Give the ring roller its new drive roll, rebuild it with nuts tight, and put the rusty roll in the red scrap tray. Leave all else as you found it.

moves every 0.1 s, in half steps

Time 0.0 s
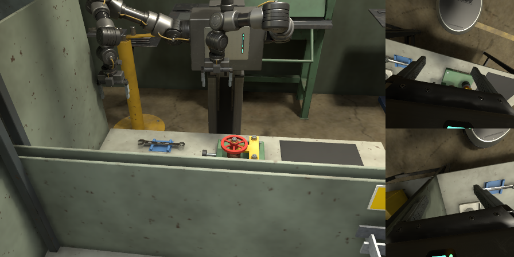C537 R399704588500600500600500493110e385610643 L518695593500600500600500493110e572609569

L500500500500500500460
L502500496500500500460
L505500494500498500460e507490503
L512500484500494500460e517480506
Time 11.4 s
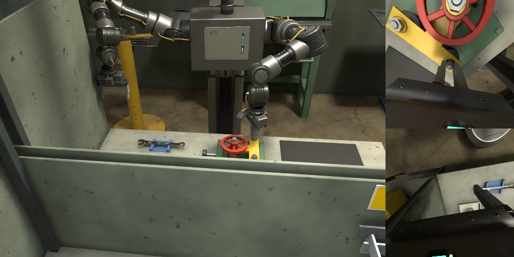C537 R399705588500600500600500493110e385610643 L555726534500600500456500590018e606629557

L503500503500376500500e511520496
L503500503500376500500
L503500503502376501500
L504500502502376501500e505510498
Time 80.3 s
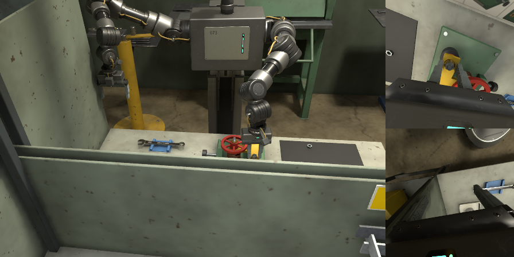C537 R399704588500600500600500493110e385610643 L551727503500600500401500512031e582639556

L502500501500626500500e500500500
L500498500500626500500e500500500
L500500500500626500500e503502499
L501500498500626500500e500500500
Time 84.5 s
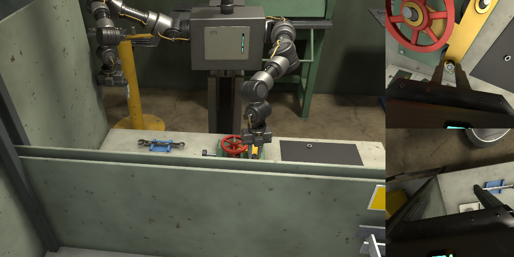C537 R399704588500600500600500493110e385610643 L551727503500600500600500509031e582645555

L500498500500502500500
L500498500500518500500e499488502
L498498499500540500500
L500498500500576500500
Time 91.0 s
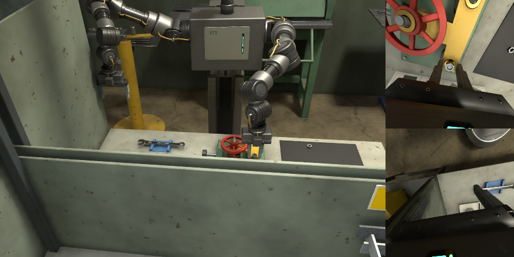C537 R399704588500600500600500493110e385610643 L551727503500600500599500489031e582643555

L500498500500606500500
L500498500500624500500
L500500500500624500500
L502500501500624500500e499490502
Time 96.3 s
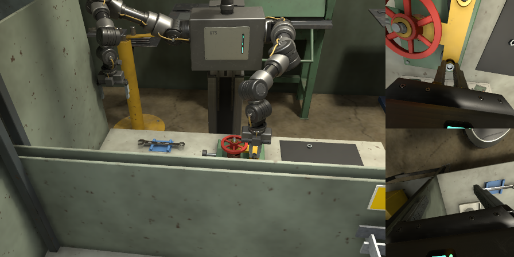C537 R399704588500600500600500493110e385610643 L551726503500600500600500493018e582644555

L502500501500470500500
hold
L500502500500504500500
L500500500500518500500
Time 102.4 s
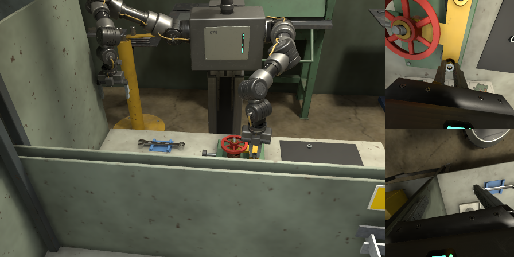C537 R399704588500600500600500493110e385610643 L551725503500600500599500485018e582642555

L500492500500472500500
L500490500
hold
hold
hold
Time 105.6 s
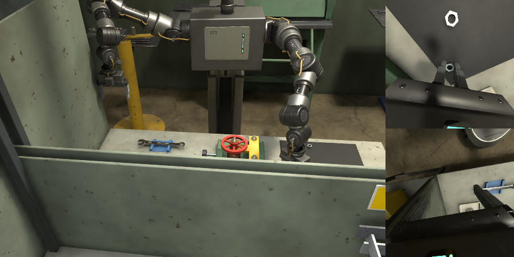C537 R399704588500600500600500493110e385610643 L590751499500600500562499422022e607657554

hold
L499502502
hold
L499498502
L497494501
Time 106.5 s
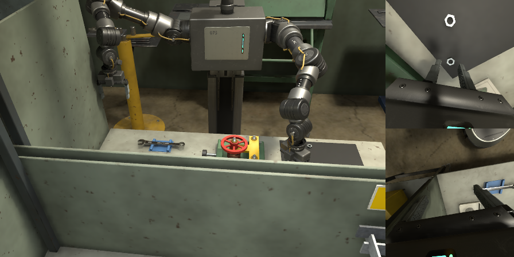C537 R399704588500600500600500493110e385610643 L590742499500600500556499417041e609652554

L485390500500540500500
L473376501500546500500
L446388506502548501500e463418509
L415416511502548501500e439432509
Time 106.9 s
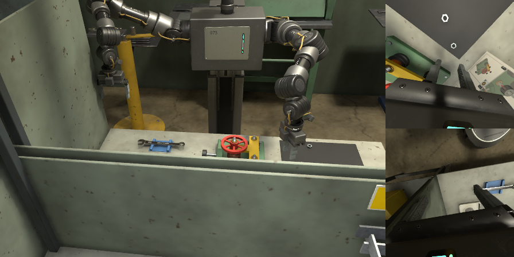C537 R399704588500600500600500493110e385610643 L582719499500600500526500403041e607635555

L387450516501548498500e418460506
L371480517501546498500e405488505
L381514515500542500500e411508503
L402548512500536500500e425534500
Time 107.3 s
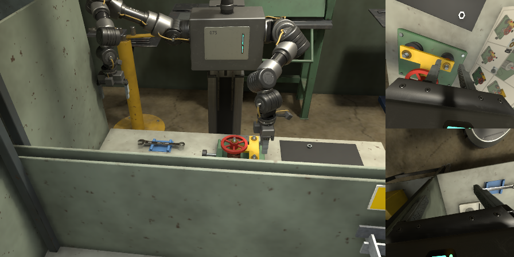C537 R399705588500600500600500493110e385610643 L557717503501600500494500400041e589631557

L441564508500524500500e452554495
L473564505
L495546502
L500524500499500502500
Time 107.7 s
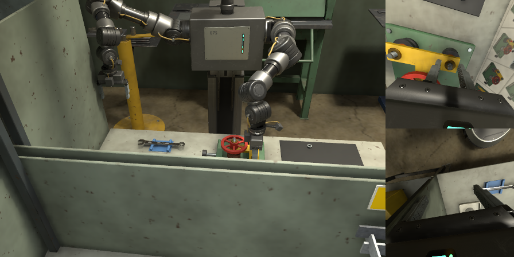C537 R399704588500600500600500493110e385610643 L551728503500600500487500401041e582640556

L500510500
L500506500
hold
hold
L500506500500500500460
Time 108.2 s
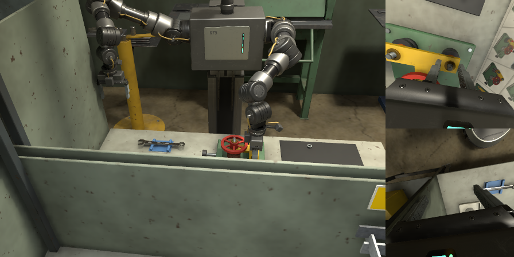C537 R399704589500600500600500493110e385610643 L551728503500600500487500401041e582641556

hold
hold
hold
hold
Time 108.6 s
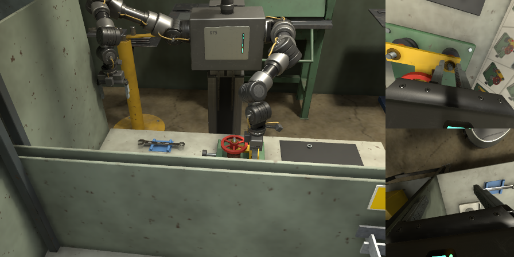C537 R399704589500600500600500493110e385610643 L551728504500600500487500401026e582641556

hold
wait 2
L503494499
L503482499
L503472499
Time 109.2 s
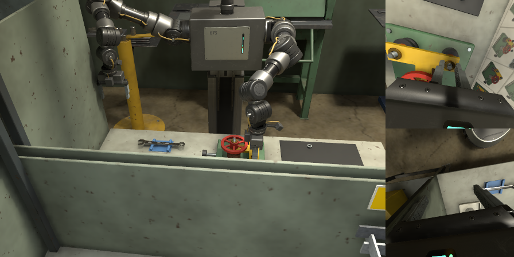C537 R399704588500600500600500493110e385610643 L551726503500600500487500401026e583640556

L503466503
L513458506
L527454508
L559464512
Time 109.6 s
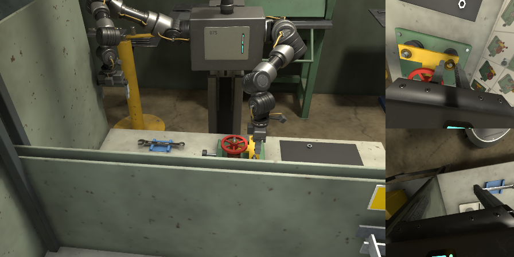C537 R399704588500600500600500493110e385610643 L555718505500600499487499401026e587634556

L587478516
L606494523
L611508532
L604534528e601500511
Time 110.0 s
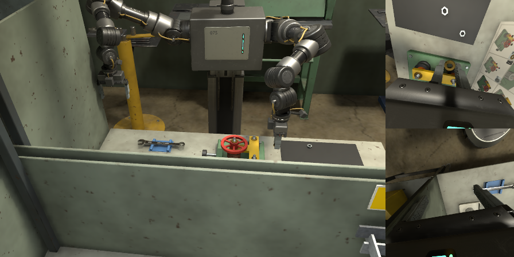C537 R399704588500600500600500493110e385610643 L576718510500600499487499401026e609629557

L594560521e583524507
L571588513e557548500
L549600509
L528600506
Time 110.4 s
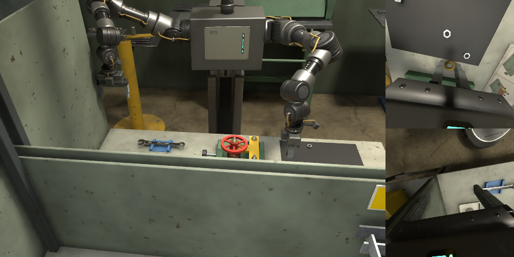C537 R399704588500600500600500493110e385610643 L590736512500600500487500401026e622637558

L515586505
L507568503e504558495
L503550499e502546496
L501532498e499526497
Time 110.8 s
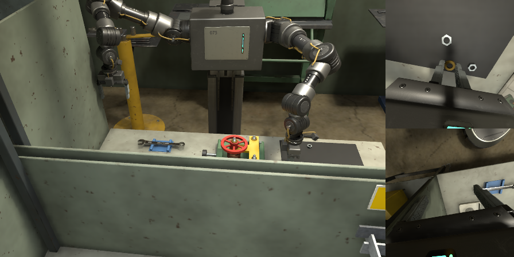C537 R399704588500600500600500493110e385610643 L591749513500600500487500401026e623649557

L500518500e498514499
L502510501
L504506500
L504504500
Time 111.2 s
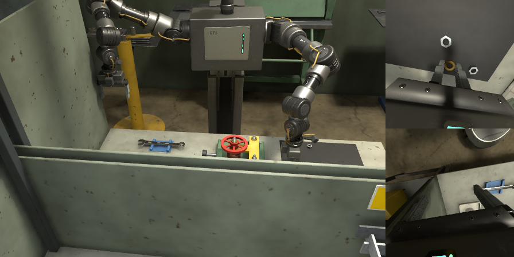C537 R399704588500600500600500493110e385610643 L592751513500600500487500401026e623651556

L502502501
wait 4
L500502500
hold
hold
L498502499500500500515
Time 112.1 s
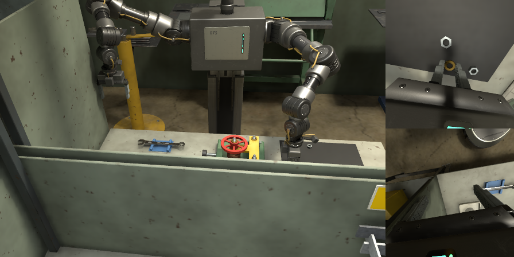C537 R399704588500600500600500493110e385610643 L592751513500600500487500401026e623651556

hold
hold
hold
L502500501
L502496501
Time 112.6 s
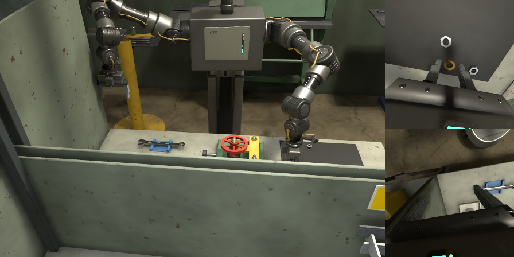C537 R399704588500600500600500493110e385610643 L591751513500600500487500401041e622651556

L502486501
L500470500
L497452501
L495432502
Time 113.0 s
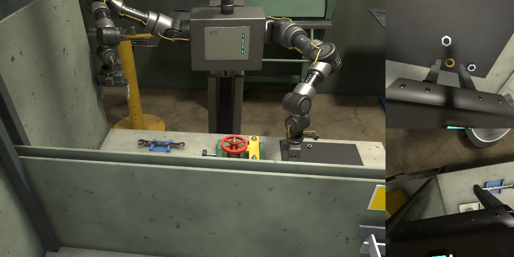C537 R399704588500600500600500493110e385610643 L591746513500600500487500401041e624648557

L489410506
L477392511
L461390522e490424511
L445398532
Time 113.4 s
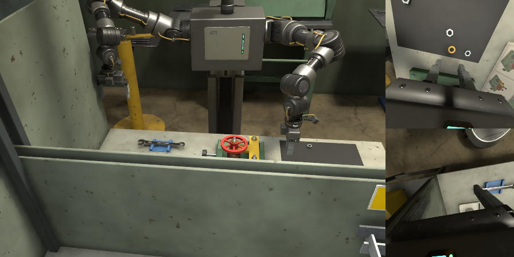C537 R399704588500600500600500493110e385610643 L587726515500600499487499401041e624634559

L427422543
L409452553
L402480558e444468496
L398500563e436476495
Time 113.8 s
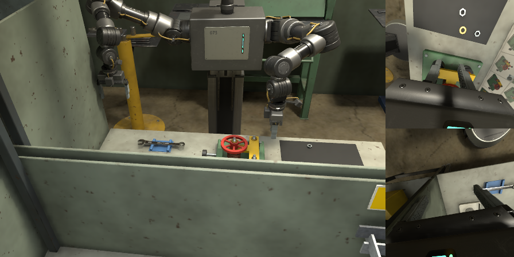C537 R399704588500600500600500493110e385610643 L570714525500600499487499401041e617626559

L412522556
L432548541
L463562523
L488558508
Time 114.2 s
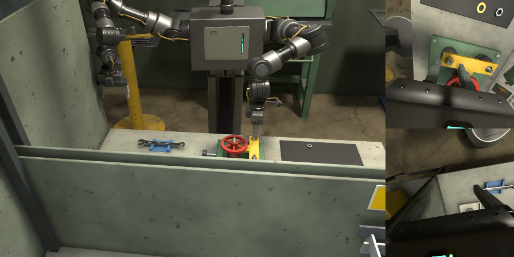C537 R399704589500600500600500493110e385610643 L556722534501600500487500401041e607629557

L500542500
L503524499
L501512503
L499508502
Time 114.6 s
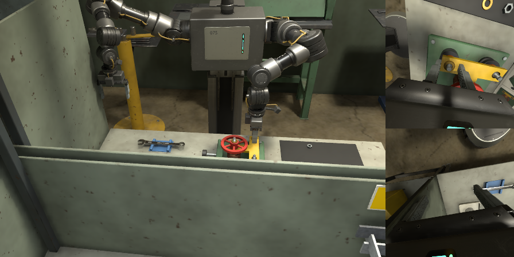C537 R399704588500600500600500493110e385610643 L556728534500600500487500401041e607634556

L500508500
hold
L500508500500500500460
hold
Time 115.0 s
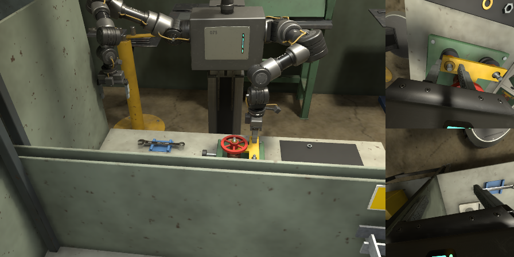C537 R399704589500600500600500493110e385610643 L556728534500600499487499401040e607634556

hold
L500508491500500500500
hold
hold
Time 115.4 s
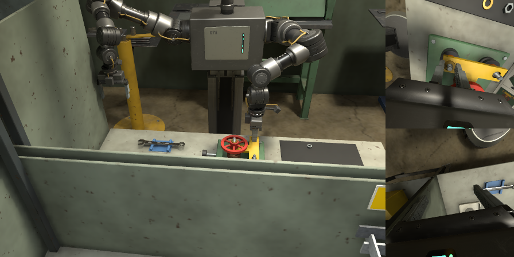C537 R399704589500600500600500493110e385610643 L555728534500600500487500401026e607634556

hold
hold
hold
hold
L501496498
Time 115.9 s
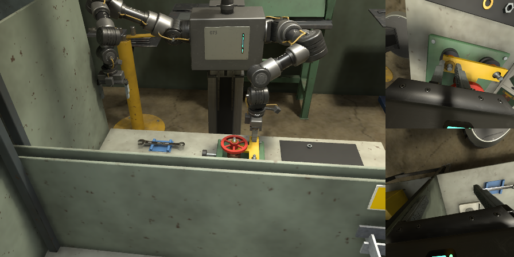C537 R399704589500600500600500493110e385610643 L555728534500600500487500401026e607634556

L501482498
L501472498
L504466502
L514460504e511466510
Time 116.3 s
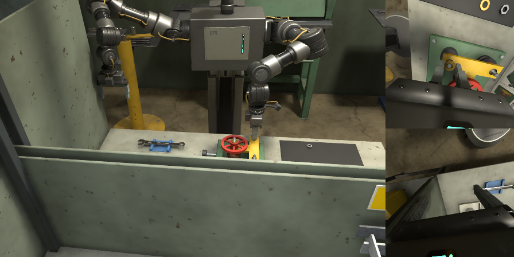C537 R399704588500600500600500493110e385610643 L556724534500600500487500401026e608631557

L528456506
L558468514
L589482522
L611496527
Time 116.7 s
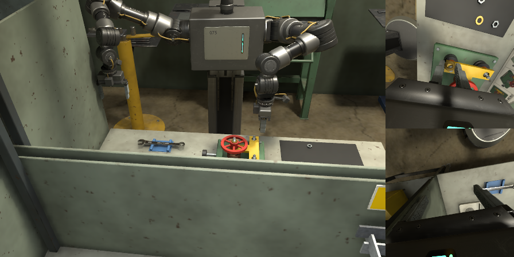C537 R399705588500600500600500493110e385610643 L566717536500600499487499401026e619625560

L615508532
L609534531e596518531
L591560527e575534524
L567586518e550552510
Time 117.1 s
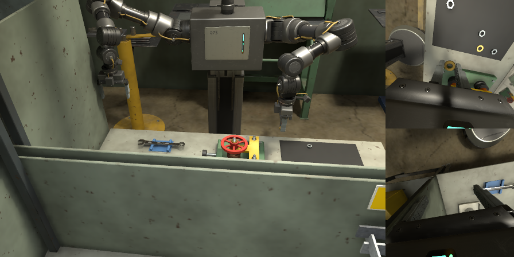C537 R399704589500600500600500493110e385610643 L588723542500600499487499401026e639629566

L547602508
L529600500
L519592498500500500500
L507570499
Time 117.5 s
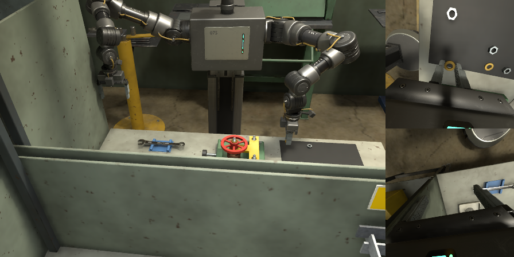C537 R399704588500600500600500493110e385610643 L596744543500600500487500401026e643642565

L502552501
L499530502
L499516502
L499508502
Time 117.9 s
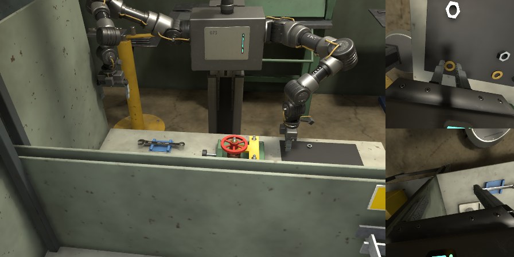C537 R399704588500600500600500493110e385610643 L596751544500600500487500401026e642648564

L501504503
L502506501
hold
hold
L502506501500500500515
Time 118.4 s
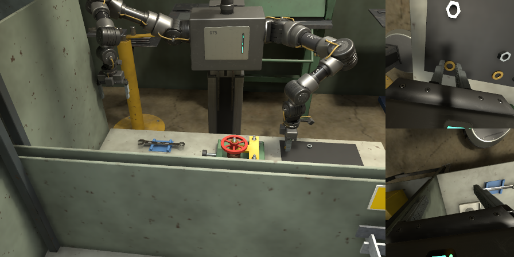C537 R399704589500600500600500493110e385610643 L596751544500600500486500401026e642648564

hold
L501506503
hold
L500502500
L499498502
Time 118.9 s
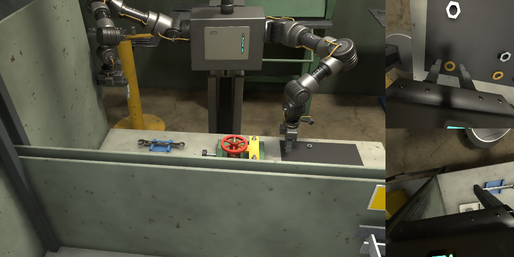C537 R399704588500600500600500493110e385610643 L596751544500600500486500401041e642648564

L500486500500500500493e496486500
L500468500e501472503
L497444501e504460506
L495422502e508448510
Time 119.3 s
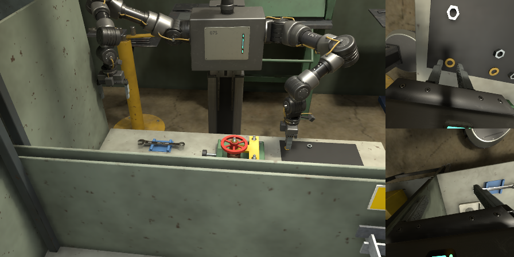C537 R399704588500600500600500493110e385609643 L596745544500600500486500401034e643643565

L487404499e499436511
L480388491e492426512
L466382482e474422508
L448386478e455424501
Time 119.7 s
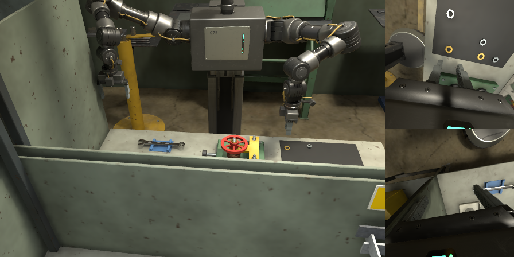C537 R399704588500600500600500493110e385610643 L592724542500600500486500401034e641629567

L429404473
L408426466
L392452461
L384474460
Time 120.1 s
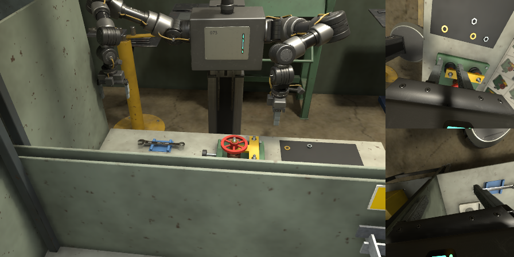C537 R399704588500600500600500493110e385610643 L574707536500600500486500401034e625619564

L383492461
L382500461e375504480
L380504460
L377504461
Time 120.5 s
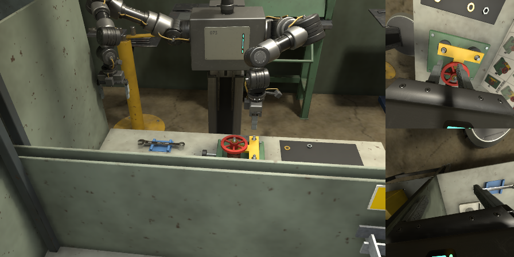C537 R399704588500600500600500493110e385610643 L550707527500600501486501401034e599620560

L394518466
L424546474
L458562481
L487556490
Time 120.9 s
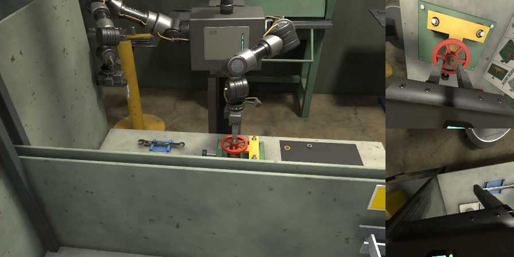C537 R399705588500600500600500493110e385610643 L532714522500600501486501401034e579628559

L503542495
L503526499
L500516500
L499510502
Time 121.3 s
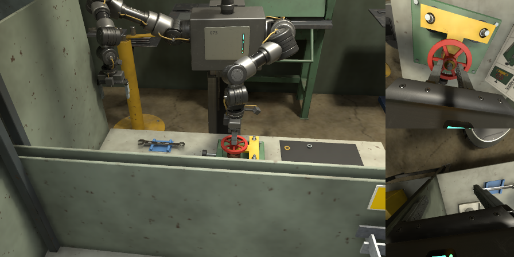C537 R399704588500600500600500493110e385610643 L533720521500600500486500401034e579632558

hold
hold
L500506500500500500467
hold
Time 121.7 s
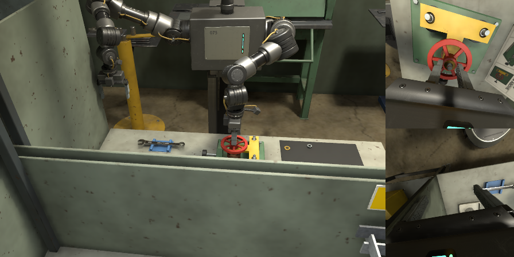C537 R399704588500600500600500493110e385610643 L532720521500600500486500401032e579632558

hold
hold
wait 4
L503494499
L505480498
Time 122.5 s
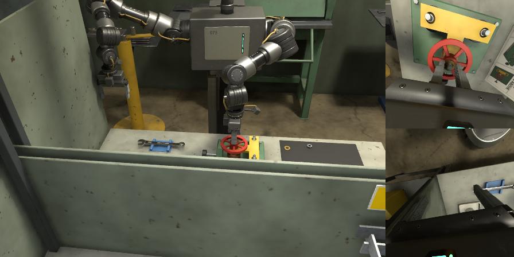C537 R399704589500600500600500493110e385610643 L532720521500600500486500401026e579632558

L505466498
L509460500
L524456505e522464506
L543456511e546456506
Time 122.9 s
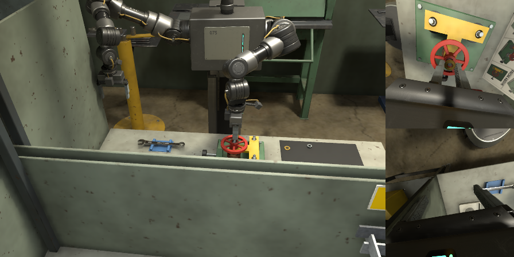C537 R399704588500600500600500493110e385610643 L534713522500600500486500401026e582627559

L580468517
L613484524
L630494523
L636496521
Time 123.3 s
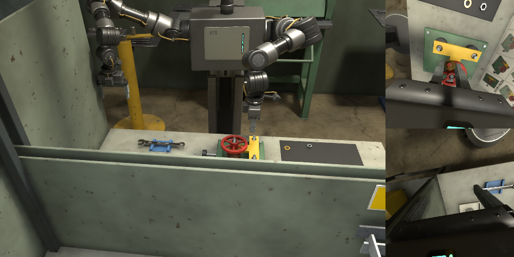C537 R399704588500600500600500493110e385610643 L555708526500600499486499401026e604621559

L634500525e624490522
L629506531e616492530
L629518531
L629530527
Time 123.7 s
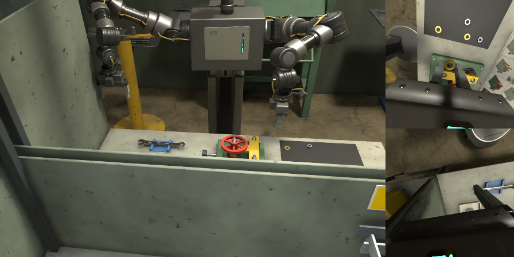C537 R399704588500600500600500493110e385610643 L581710531500600500486500401026e629620565

L621556523
L610580525
L586602520e561562515
L565614512e540568505
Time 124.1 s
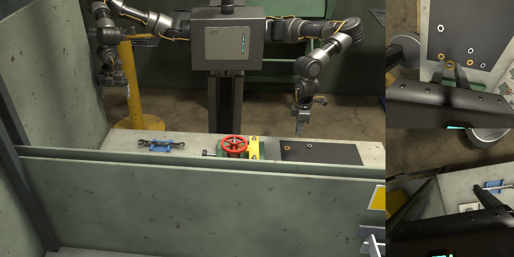C537 R399704588500600500600500493110e385610643 L604725536500600500486500401026e647630570

L541616506e520568496
L525606503e508562493
L510582502e498554490
L500560500e495548491
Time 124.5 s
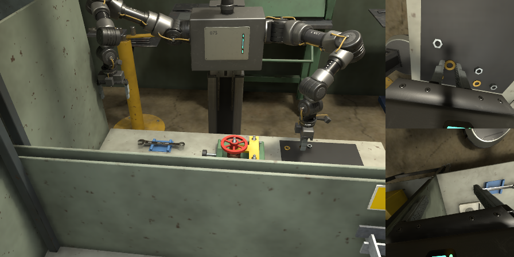C537 R399704588500600500600500493110e385610643 L610747537500600500486500401026e649643569

L496532500e502536496
L498518499e504524500
L498508499e500514500
L498508499
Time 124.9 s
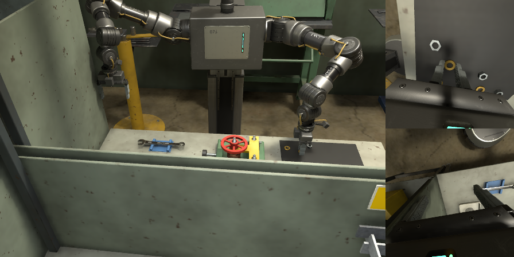C537 R399705588500600500600500493110e385610643 L610751537500600500486500401026e650649569

L498506499
hold
hold
L498506499500500500515
